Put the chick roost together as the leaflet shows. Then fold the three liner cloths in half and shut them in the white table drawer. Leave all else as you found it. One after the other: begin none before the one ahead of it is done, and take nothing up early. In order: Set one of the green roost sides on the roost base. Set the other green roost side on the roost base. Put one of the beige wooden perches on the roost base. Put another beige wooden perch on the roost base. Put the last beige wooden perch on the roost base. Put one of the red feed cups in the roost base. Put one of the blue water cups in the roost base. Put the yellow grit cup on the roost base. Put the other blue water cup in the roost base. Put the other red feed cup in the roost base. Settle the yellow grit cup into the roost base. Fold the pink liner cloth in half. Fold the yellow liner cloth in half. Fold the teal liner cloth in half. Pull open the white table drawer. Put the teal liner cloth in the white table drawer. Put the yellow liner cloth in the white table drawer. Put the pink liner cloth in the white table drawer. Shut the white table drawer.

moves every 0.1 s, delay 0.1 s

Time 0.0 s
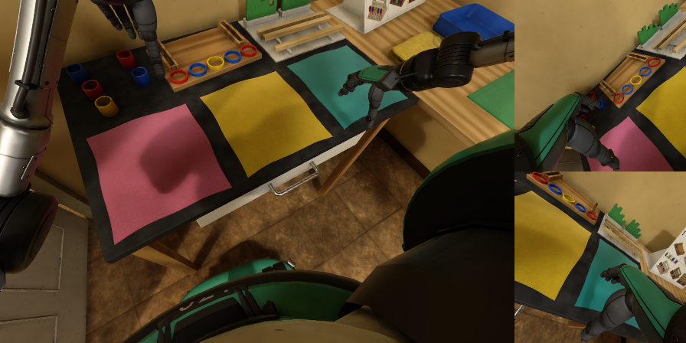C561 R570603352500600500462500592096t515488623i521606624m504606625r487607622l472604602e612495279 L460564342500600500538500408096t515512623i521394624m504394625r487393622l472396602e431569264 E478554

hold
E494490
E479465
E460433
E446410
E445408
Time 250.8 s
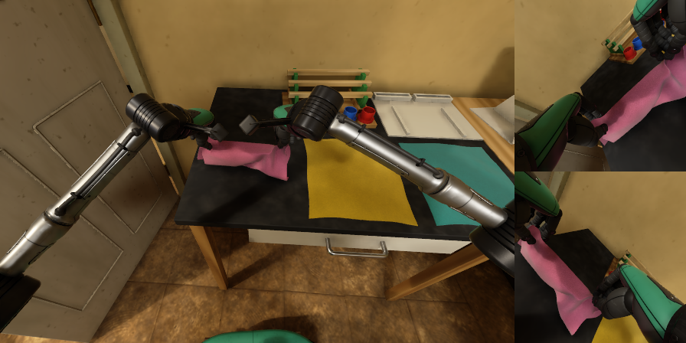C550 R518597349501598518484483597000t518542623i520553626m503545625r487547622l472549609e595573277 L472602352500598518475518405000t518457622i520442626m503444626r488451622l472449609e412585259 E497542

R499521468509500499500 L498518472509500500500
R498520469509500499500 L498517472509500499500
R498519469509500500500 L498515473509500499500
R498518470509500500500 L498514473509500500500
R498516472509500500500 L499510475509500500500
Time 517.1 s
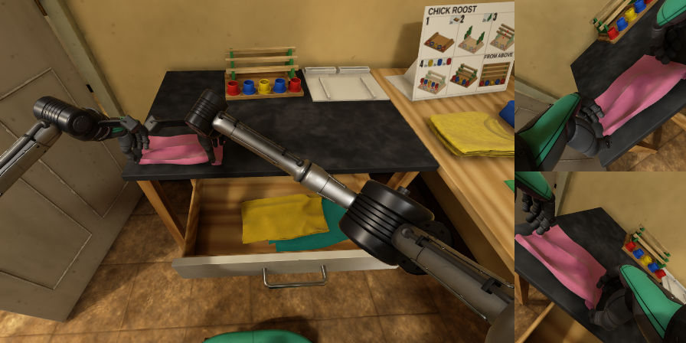C550 R472609357500600501482499598042t515518624i521575626m504575625r487576622l472578609e549575287 L424610356500600501494501400035t515478624i521428625m504429625r487428621l473425609e394573251 E497542

R500511500 L500511498t500497500i500501500m500501500
R500512500 L500512498t500502500m500499500
R500512500 L500512498
R500514500 L501514499
R500512499 L500512500
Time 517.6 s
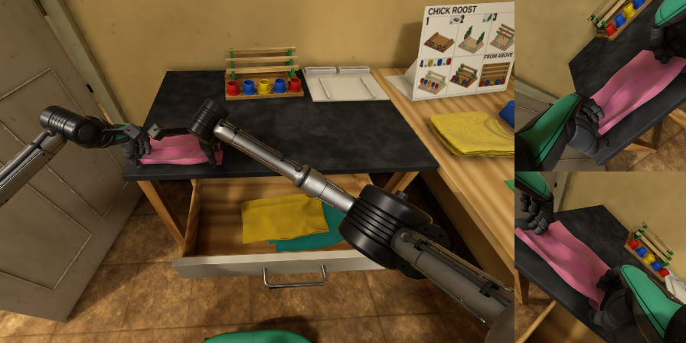C550 R472614357500600501482499598042t515518624i521575626m504575625r487576622l472578609e549577286 L424615355500600501494501400032t515476624i521429625m504429625r487428621l473425609e394575250 E497542

R500507499 L500507500
R500503500 L500504499499500500500
R501503500500500500500 L500503500i500499501m500499501
Li500499501
R500502500i500501500
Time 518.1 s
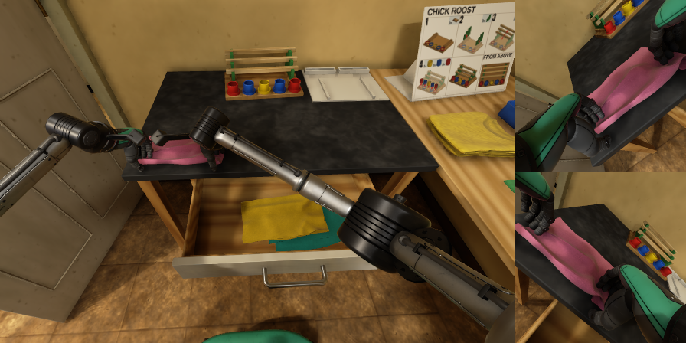C550 R472617357500600502482498598042t515518624i521575625m504575625r487576622l472578609e549578286 L424617356500600501494501400033t515477624i521429625m504429625r487428621l473425609e395576251 E497542

L500503499
Rm500501501 Li500498500
Lm500498501
Li500498500
Rm500500501r500499500 Lm500499501l500501500
R500502501500500500500t500506500i500494500m500494500r500493500l500494500 L500502500500500500500t500496500i500504500m500504500r500505500l500505500
R500502503502500500500t500511500i500488500m500488500r500488500l500489500 L499502500502500500500l500505500
R500502503502500500500t500511500i500488500m500488500r500488500l500489500 L499502500502500500500t500496500i500505500m500505500r500505500l500505500
Rt500502500i500498500m500498500r500495500l500494500 Lt500497500i500505500m500505500r500505500l500505500
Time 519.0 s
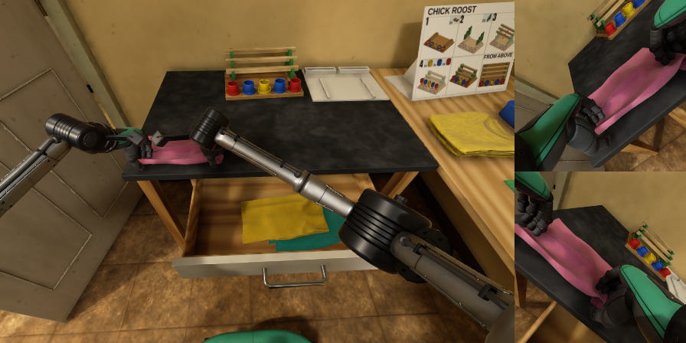C550 R472617358499600504482496598028t515526624i521568626m504568626r487567622l472570609e549578285 L424617356500600504494504400028t515474624i521432625m504431625r487432621l473430609e395576250 E497542

Rt501512497i500493498m500496498r500495500l500494500 Lt500496500i500505500m500505500r500504500l500505500
Rt502522493i500488496m500493497r500496500l500495500 Li500504500m500505500r500503500
Rt503527490i499484495m500491497 L500502500t500496500m500503500
Rr500498500l500498500 Lt500496499i500504499m500501500r500505500l500505500
Rt501511495m500496499r500498500l500498500 Lt501488497i500508498m500503499r500505500l500505500
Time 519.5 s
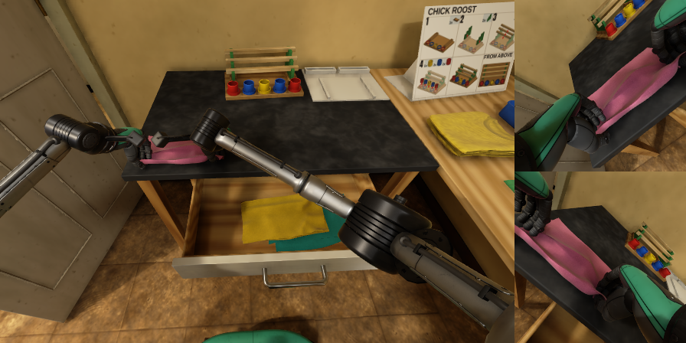C550 R472618358499600504482496598000t516544620i520559624m504559623r487560622l472562609e549578285 L424617356500600504494504400018t516470624i521437626m504437625r488437622l473436609e394576249 E497542

Rt501508497i500491498r500497500l500497500 Lt501482494i500511496m500505498r500505500
Rt501504499i500493499m500498500 Lt501487496i500508498l500502500
Rm500498500r500497500l501497500 Lt499508503i500494502m500499501r500499500l499500500
Rt500500501i500495499 Lt499511503i500493502m500497502r500495500l500495500
Rt500498501i500496499m500498500r500498500l500498500 Lt499512503i500492502m500496502l500495500
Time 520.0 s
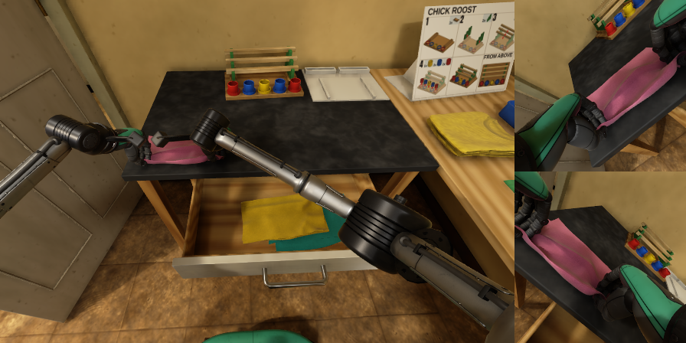C550 R472617358499600504482496598000t516543620i520559625m504559624r487556622l472558609e549578286 L424618355500600504494504400006t516463623i521443624m504440624r487442622l472440609e395576249 E497542

Rt499498501m500499500 Lt499505501i500493502m500496502
Rt499497502i501498500r500499500l500499500 Li500494502
Rt499496502m500500501 Li500495501m500497502
Ri500499500l500499500
R500501500i500499500r500498500l500498500 Lt500499500m500497501
Rt500499500m500499500
